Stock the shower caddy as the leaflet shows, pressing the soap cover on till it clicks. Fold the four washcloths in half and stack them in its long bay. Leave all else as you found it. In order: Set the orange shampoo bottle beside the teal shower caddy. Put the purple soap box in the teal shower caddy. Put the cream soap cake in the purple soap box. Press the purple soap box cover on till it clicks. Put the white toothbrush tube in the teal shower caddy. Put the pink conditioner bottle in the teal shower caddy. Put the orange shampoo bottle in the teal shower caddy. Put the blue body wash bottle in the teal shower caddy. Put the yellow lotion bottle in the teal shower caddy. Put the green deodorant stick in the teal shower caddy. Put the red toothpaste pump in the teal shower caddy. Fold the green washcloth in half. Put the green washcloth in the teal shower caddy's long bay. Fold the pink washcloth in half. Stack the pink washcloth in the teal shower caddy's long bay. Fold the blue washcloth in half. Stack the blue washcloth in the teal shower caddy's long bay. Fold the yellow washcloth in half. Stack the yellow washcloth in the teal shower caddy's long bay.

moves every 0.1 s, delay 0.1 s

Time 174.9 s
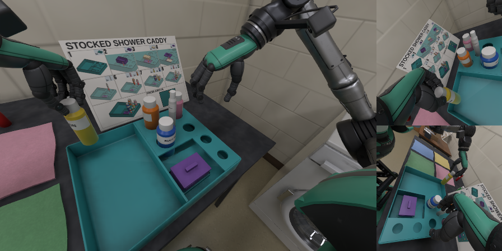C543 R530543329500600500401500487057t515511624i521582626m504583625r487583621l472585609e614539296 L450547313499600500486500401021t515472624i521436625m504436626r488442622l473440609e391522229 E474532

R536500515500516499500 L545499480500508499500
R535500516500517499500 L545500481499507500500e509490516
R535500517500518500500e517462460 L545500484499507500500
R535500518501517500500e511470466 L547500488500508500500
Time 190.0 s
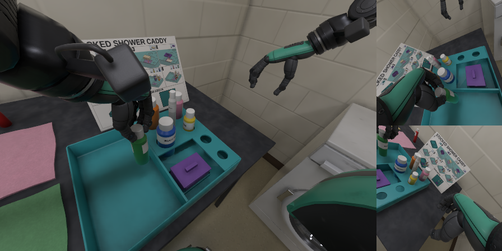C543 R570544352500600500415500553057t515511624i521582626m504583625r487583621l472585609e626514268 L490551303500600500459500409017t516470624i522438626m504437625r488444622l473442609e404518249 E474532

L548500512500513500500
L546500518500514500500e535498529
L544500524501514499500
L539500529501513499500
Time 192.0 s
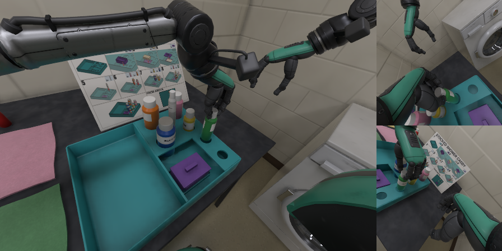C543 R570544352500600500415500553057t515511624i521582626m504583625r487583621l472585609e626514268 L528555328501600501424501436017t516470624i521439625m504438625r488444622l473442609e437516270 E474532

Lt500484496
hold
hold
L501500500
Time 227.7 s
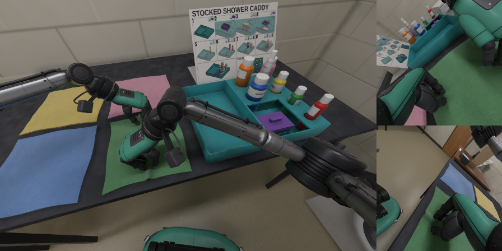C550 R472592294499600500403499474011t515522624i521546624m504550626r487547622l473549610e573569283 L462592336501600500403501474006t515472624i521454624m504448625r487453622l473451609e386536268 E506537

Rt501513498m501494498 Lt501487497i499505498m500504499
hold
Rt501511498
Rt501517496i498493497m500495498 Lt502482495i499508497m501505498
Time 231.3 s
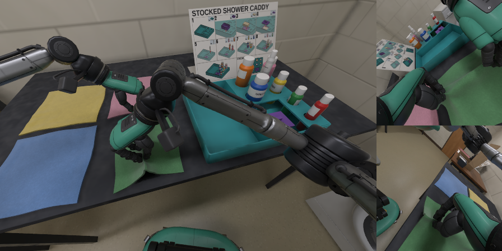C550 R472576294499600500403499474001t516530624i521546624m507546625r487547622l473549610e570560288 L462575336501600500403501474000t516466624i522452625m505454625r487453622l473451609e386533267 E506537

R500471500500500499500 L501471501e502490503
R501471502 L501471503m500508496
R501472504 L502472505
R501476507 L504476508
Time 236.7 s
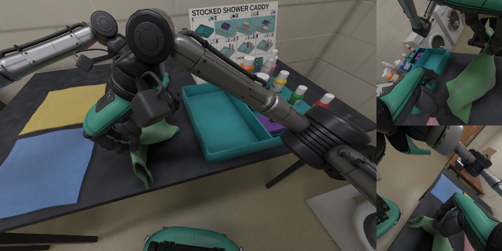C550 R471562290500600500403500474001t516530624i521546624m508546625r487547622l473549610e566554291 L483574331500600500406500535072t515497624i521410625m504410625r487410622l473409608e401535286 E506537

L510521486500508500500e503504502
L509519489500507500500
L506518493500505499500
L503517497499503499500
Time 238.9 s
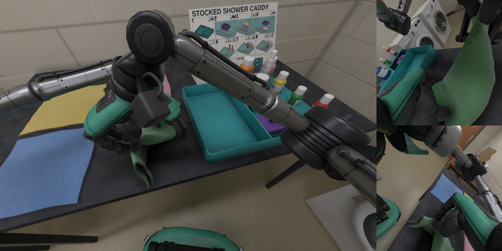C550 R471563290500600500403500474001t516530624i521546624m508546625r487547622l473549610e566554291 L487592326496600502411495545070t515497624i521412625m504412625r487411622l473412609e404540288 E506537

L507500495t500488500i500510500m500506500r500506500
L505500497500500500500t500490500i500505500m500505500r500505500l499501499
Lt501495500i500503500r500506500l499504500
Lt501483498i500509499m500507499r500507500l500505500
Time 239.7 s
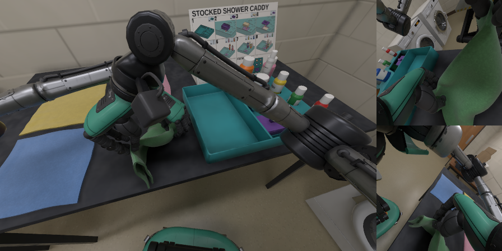C550 R471563290500600500403500474001t516530624i521546624m508546625r487547622l473549610e566554291 L490592324496600502411495545016t516464620i520436623m504431624r487430622l472427609e405540288 E506537

Lt500503502r500507500l500507500
Lt500501501i500503500m500504500r500505500l500506500
Lt500501501i500503500r500504500l500505500
Lm500503500r500503500
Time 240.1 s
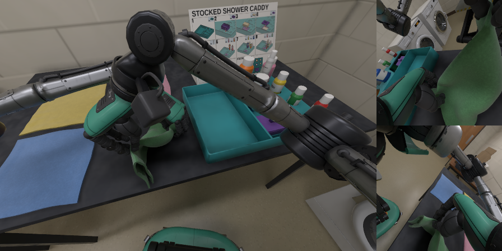C550 R471563290500600500403500474001t516530624i521546624m508546625r487547622l473549610e566554291 L490592324496600502411495545013t516465622i521438624m504436624r487438622l472436609e405540288 E506537

Lt500503501r500503500l500503500
Lt500500501i500503500m500503500
Lt501490497i500508498m501505499r500502500l500502500
Lt502479492i499514496m501508498r500502500
Lt502478491i499515495m501508497r500503500l500502500
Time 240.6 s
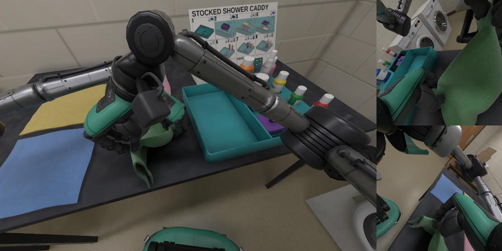C550 R471563290500600500403500474001t516530624i521546624m508546625r487547622l473549610e566554291 L490592324496600502411495545009t516464622i521441624m504439624r487442622l472440609e405540288 E506537

Lt503479491m500507497l500502500
Lt503479491i500513495m500507498r500503500l500503500
Lt503478491i500514495m500508498l500503500
Lr500502500
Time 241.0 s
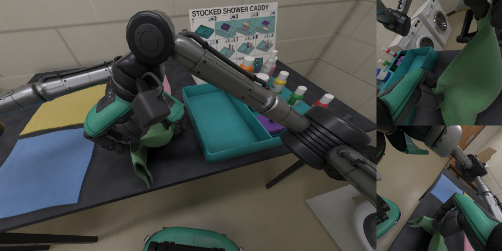C550 R471563290500600500403500474001t516530624i521546624m508546625r487547622l473549610e566554291 L490592324496600502411495545005t516462622i521443624m504442624r487445622l472443609e405540288 E506537

Lt503477490i499515495m500508497r500502500l500502500
Li498516495m500509497r500503500l500502500
Lt503476490i498516494
Li498516494m500509497r500502500l500502500
L500501501t503474488i499517493m501510496r500502500l500502500
Lt503474488r500502500l500502500
Lr500502500l500502500
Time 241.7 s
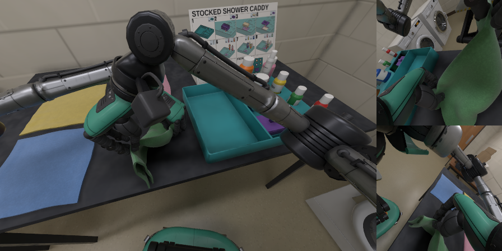C550 R471563290500600500403500474001t516530624i521546624m508546625r487547622l473549610e566554291 L490591324496600502411495545004t516463623i522444625m504444625r487450622l472448609e405540288 E506537

Lt503473488m500510496
R499499500 L500499500
R499496500 L498491501i497517493
R498493501 L496482502500499499500i497518493m501511496r500501500l500501500e497491499
R497493501 L494476503500496498500e494489496
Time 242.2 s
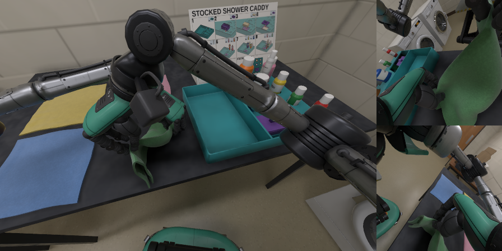C550 R470562290500600500403500474001t516530624i521546624m508546625r487547622l473549610e565553291 L489589324496600502411495545003t515462623i521444625m503444626r487450622l472449609e404538288 E506537

R495494501 L491475504499493498500t504472487i499519492m501511495r500502500e491491493
R494495501 L487477505499491499500i500519492l500501500e489492491
R494497501 L483480506499489499500t504471487m501511495
R493498501 L480481508500489499500
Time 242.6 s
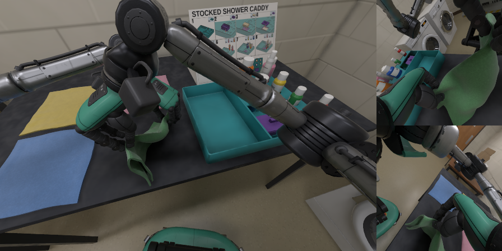C550 R468559291500600500403500474001t516530624i521546624m508546625r487547622l473549610e563552292 L485579326498600501407498535003t514463623i516445625m503445626r487452622l472450609e399535284 E506537

R492498501 L479482509500489499500l501501500
R492498501 L478483508499489499500
R493499501 L478484508499489499500
R493500500 L477485508500489500500
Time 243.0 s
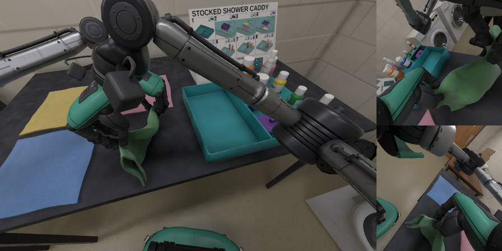C550 R465559292500600500403500474001t516530624i521546624m508546625r487547622l473549610e560550292 L476572330500600500402500519003t513463623i517445626m504445626r487452622l473451609e394533279 E506537

R492500500 L476486507500489500500
R492500500e496493502 L476487506500488500500
R492500500e498490502 L476487506500488500500
R492499501e498490502 L476488505500489500500
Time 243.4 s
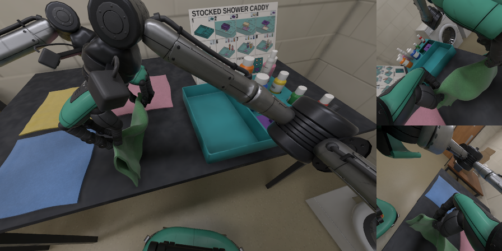C550 R462559292501600500403501474001t516530624i521546624m508546625r487547622l473549610e558548292 L465566333500600500400500502003t513463623i517445625m504445626r487452622l473451609e389531272 E506537

R492499501e497491502 L476488504500489500500
R492500500e497491502 L477490504500489500500
R493500500e498491502 L477491504500490500500
R494500500e499491501 L479493504500491501500m500512494
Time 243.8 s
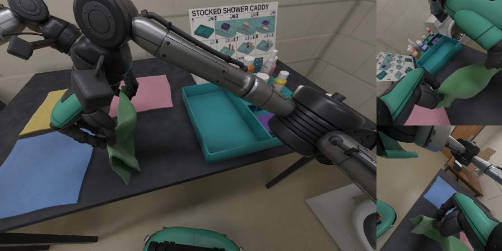C550 R458559292500600500403500474001t516530624i521546624m508546625r487547622l473549610e556544293 L455561335500600500401500486003t512463623i517446625m505445627r487452622l473451609e386530266 E506537

R495500500e499492501 L482495503500492501500
R496499500e500491501 L485495502500494500500
R497500500e500492501 L488497501500495500500i502519492
hold
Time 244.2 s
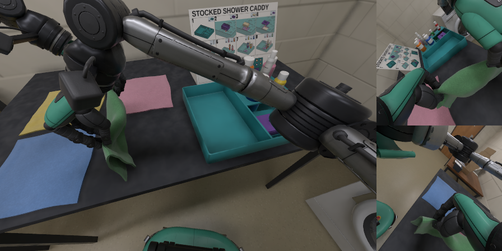C550 R456559292500600500403500474001t516530624i521546624m508546625r487547622l473549610e556540294 L448559336500600500403500476003t512463623i517446625m503445627r487452622l473451609e384530262 E506537

L499499500t506470486
R500500500 Lt504469486i495516493
hold
hold
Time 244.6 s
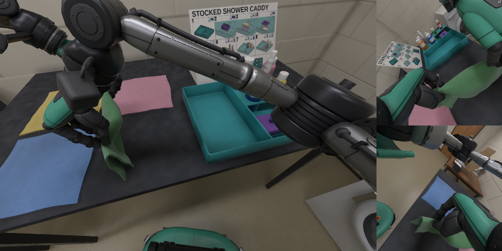C550 R456559292500600500403500474001t516530624i521546624m508546625r487547622l473549610e556540294 L447559336500600500403500474002t515464624i528449625m503445626r487452622l473451609e384530262 E506537

hold
hold
hold
Lm501512494
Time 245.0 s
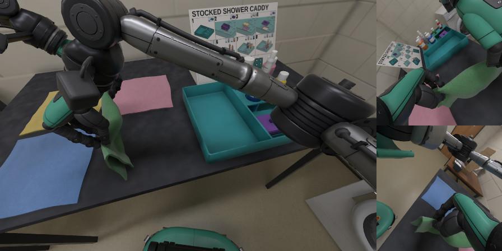C550 R456559292500600500403500474001t516530624i521546624m508546625r487547622l473549610e556540294 L447559336500600500403500474002t515464624i528449625m503445626r487452622l473451609e384530262 E506537

hold
hold
hold
hold
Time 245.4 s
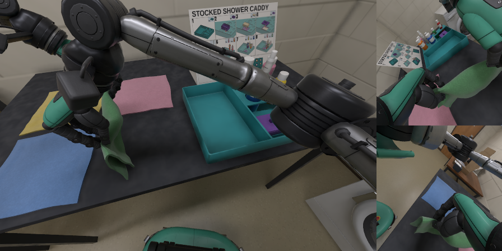C550 R456559292500600500403500474001t516530624i521546624m508546625r487547622l473549610e556540294 L447559336500600500403500474002t515464624i528449625m503446626r487452622l473451609e384530262 E506537

hold
hold
hold
hold
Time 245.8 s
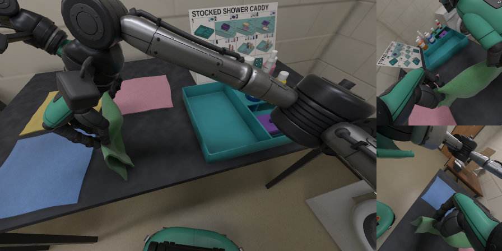C550 R456559292500600500403500474001t516530624i521546624m508546625r487547622l473549610e556540294 L447559336500600500403500474002t515464624i528449625m503446626r487452622l473451609e384530262 E506537

hold
hold
hold
hold
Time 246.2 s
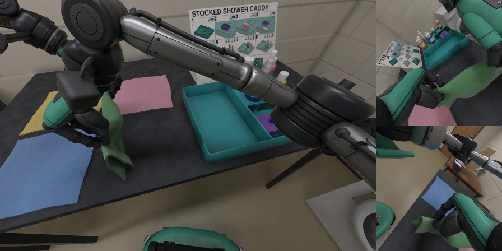C550 R456559292500600500403500474001t516530624i521546624m508546625r487547622l473549610e556540294 L447559336500600500403500474002t515464624i528449625m503446626r487452622l473451609e384530262 E506537

hold
hold
hold
hold
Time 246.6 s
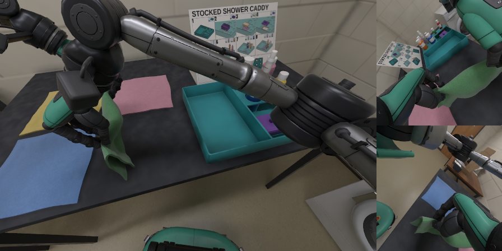C550 R456559292500600500403500474001t516530624i521546624m508546625r487547622l473549610e556540294 L447559336500600500403500474002t515464624i528449625m503446626r487452622l473451609e384530262 E506537

hold
hold
hold
hold
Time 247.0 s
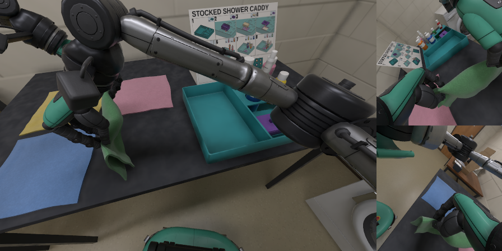C550 R456559292500600500403500474001t516530624i521546624m507546625r487547622l473549610e556540294 L447559336500600500403500474002t515464624i528449625m503446626r487452622l473451609e384530262 E506537

hold
R505502501e508496501 L501507500
R511506502e515493501 L502514500
R515508504e519497501 L503518500
R517509504 L505517501
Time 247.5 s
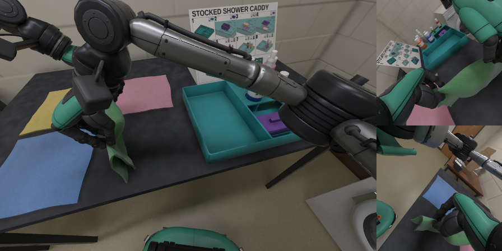C550 R459561293500600500403500474001t516530624i521546624m508546625r487547622l473549610e561538294 L448564336500600500403500474002t515464624i528449625m503446626r487452622l473451609e383531262 E506537

R518511505 L507516501
R519510505 L510512502
R519510505 L513511502
R519510505 L515510503
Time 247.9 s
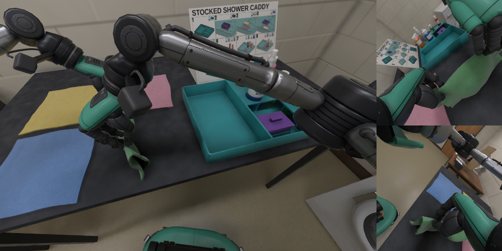C550 R467565295500600500403500474001t516530624i521546624m508546625r487547622l473549610e569542293 L452570337500600500403500474002t515464624i528449625m503446626r487452622l473451609e384532264 E506537

R519510505 L516509503e505499509
R519510504 L516509503
R518511504e515512494 L515509503
R517513504e514515494 L513512502
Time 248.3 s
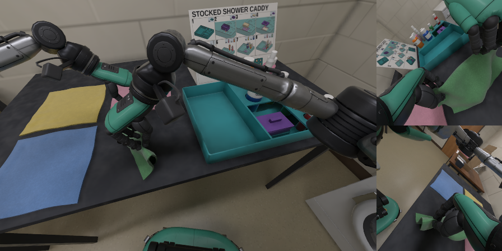C550 R475571298500600500403500474001t516530624i521546624m508546625r487547622l473549610e576546291 L458574339500600500403500475002t515464624i528449625m503446626r487452622l473451609e386533268 E506537

R516514504 L512512503
R516514504 L512511502
R517514504 L513511502
R516514504 L512512502
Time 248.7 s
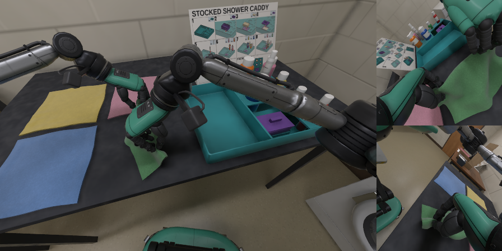C550 R482577299500600500403500474001t516530624i521546624m508546625r487547622l473549610e583551288 L463579340500600500403500474002t515464624i528449625m503446626r487452622l473451609e388534271 E506537

R515514504 L512512502
R514515503 L511512502
R513515503 L511512502
R511516503 L510511501
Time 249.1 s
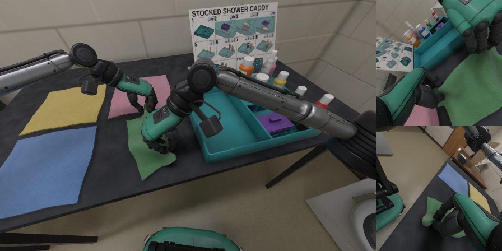C550 R488583301500600500403500474001t516530624i521546624m508546625r487547622l473549610e588554285 L468585341500600500403500475002t515464624i528449625m503446626r487452622l473451609e391536274 E506537

R510515503 L508510501
R508513502 L507509501
R507511501 L506507500
R505509501 L504505500
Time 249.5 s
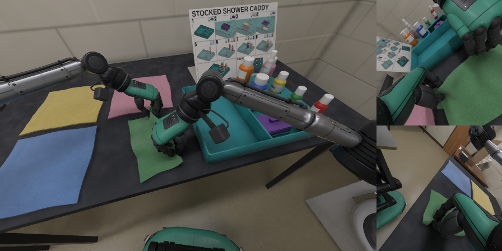C550 R492589302500600500403500474001t516530624i521546624m508546625r487547622l473549610e591557283 L471589341500600500403500474002t515464624i528449625m502446626r487452622l473451609e392537276 E506537

R503505500 L503503500
hold
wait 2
Lt503473489i492511495m502509496r500498500l499497501
Lt501492497i494499499m501495499r499489501l497488502
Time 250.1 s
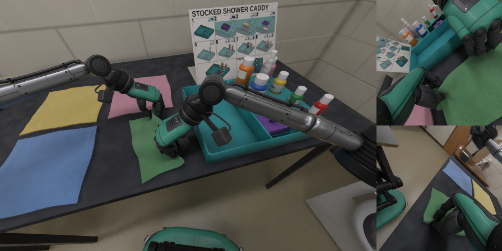C550 R493590302500600500403500474001t516530624i521546624m507546625r487547622l473549610e592557282 L472590341500600500403500474002t515464624i528449625m503446626r487452622l473451609e392538276 E506537

Lt500515501i496481501m501483500r498473501l498476501
Lt501523500i498476500m501478500r499471500l500475500
Lt501526500i498479499m501482498r501479499
Lt500514500i498486499m501488499r502490498l501491499
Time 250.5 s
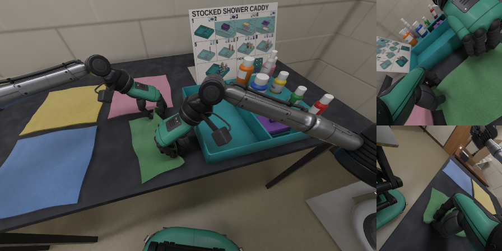C550 R493590302500600500403500474001t516530624i521546624m508546625r487547622l473549610e592557282 L472590341500600500403500474035t515478625i522429626m504428626r486426623l471427611e392538276 E506537

Lt500504500i499494499m500495499l501493499
Li500498500l501495499
hold
Lt500499500
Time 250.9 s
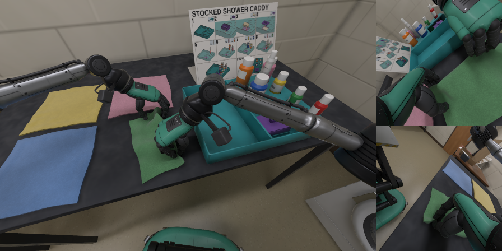C550 R493590302500600500403500474001t516530624i521546624m508546625r487547622l473549610e592557282 L472590341500600500403500474051t515486624i521420625m504420625r488420621l473418609e392538276 E506537

hold
hold
L499491500e499494500
L499483500
L498478499
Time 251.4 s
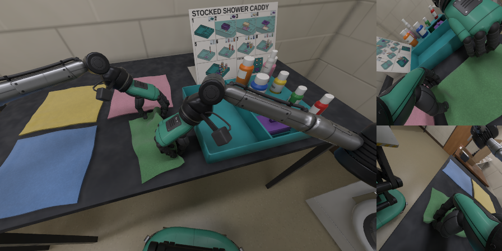C550 R493590302500600500403500474001t516530624i521546624m507546625r487547622l473549610e592557282 L472586341500600500403500474051t515486624i521421625m504420625r488420621l473418609e392536276 E506537

L495477497
L491479496
L488483495
L487487495
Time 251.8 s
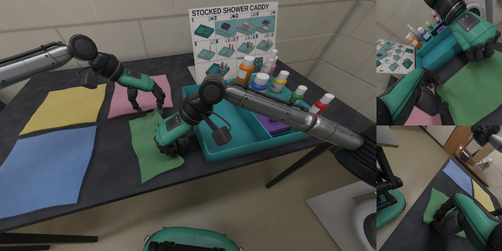C550 R493590302500600500403500474001t516530624i521546624m507546625r487547622l473549610e592557282 L469577340500600500403500474051t515486624i521421625m504420625r488420621l473418609e390534273 E506537

L487491496
L489493497
L491494497
L495496498
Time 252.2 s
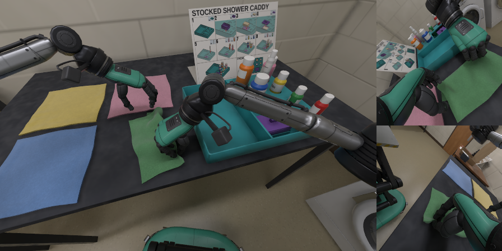C550 R493590302500600500403500474001t516530624i521546624m507546625r487547622l473549610e592557282 L464574338500600500403500474051t515486624i521421625m504420625r488420621l473418609e388533270 E506537

L498499499
hold
hold
hold
L494505498500500499500r500501500l500501500
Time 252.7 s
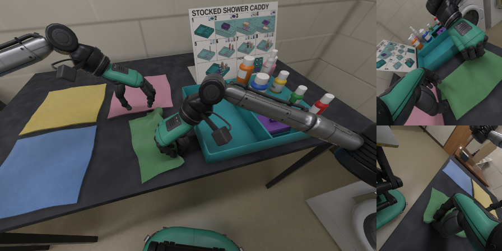C550 R493590302500600500403500474001t516530624i521546624m507546625r487547622l473549610e592557282 L463574338500600500403500474051t515486624i521421625m504420625r488420621l473418609e388533270 E506537

L488510496500500498500m500501500
L485515495501500498500
L485518495501500498500
L488519496501500497500
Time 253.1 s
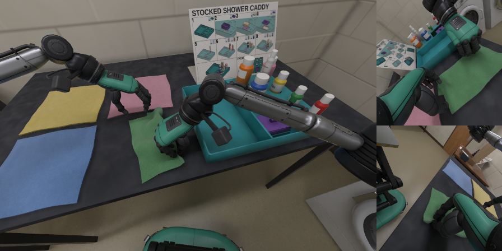C550 R493590302500600500403500474001t516530624i521546624m507546625r487547622l473549610e592557282 L458580336503600501403503474050t515486624i521421625m504421625r488421621l473419609e385534264 E506537

L492519497
L495519498500500498500
L497517498
L498515499
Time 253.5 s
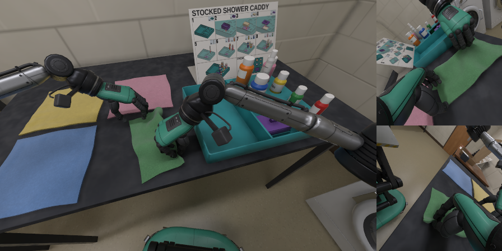C550 R493590302500600500403500474001t516530624i521546624m507546625r487547622l473549610e592557282 L455588335506600501404506474050t515486624i521421625m504421625r488421621l473419609e383536261 E506537

L500512499
L500510500
L500507500
L500505500
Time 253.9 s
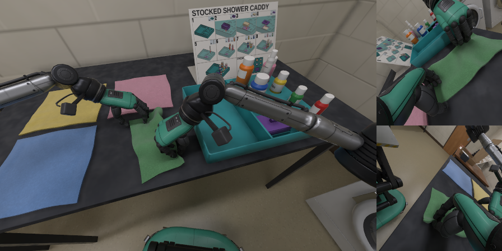C550 R493590302500600500403500474001t516530624i521546624m507546625r487547622l473549610e592557282 L455592335506600502404506474050t515486624i521421625m504421625r488421621l473419609e383537262 E506537

L500503500500500500500
hold
Lt500499500i500500501m500500501
Lt500497500i500503501m500502501r500502500l500503500
Lt500495500i500505500m500504500r500505500l500505500
Lt500495500i500506500m500505500
